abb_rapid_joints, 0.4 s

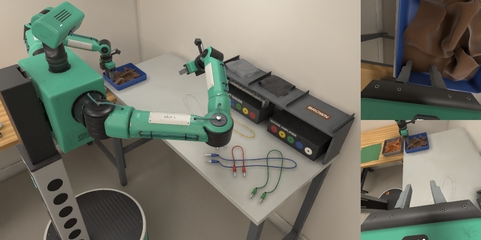R joints 88 48 -77 101 125 -63 -43, 582 -100 1136, -4 77 -63, 100 2 -3, 43. L joints 79 81 -99 109 82 -72 30, 467 490 857, 0 0 -100, 1 -100 0, 41. Torso joints 642. Base. Camera -242 -1069 1891, 49 60 -64, 77 -63 0
T_ROB_R: MoveAbsJ [88.1,48.4,-77.3,101.1,124.8,-62.8,-42.8], vmax, fine, tool0;
T_ROB_R: g_MoveTo 43.2;
T_ROB_L: MoveAbsJ [78.7,81.3,-98.5,108.9,81.7,-72.0,29.6], vmax, fine, tool0;
T_ROB_L: g_MoveTo 41.3;
Set_torso [642.3];
Set_base [0.0,0.0,0.0];

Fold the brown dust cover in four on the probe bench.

T_ROB_R: MoveAbsJ [88.1,48.4,-77.3,101.0,124.8,-62.8,-42.8], vmax, fine, tool0;
T_ROB_L: MoveAbsJ [78.5,81.1,-98.6,108.5,82.2,-71.8,29.3], vmax, fine, tool0;
T_ROB_L: g_MoveTo 38.3;
Set_base [0.0,0.1,0.0];
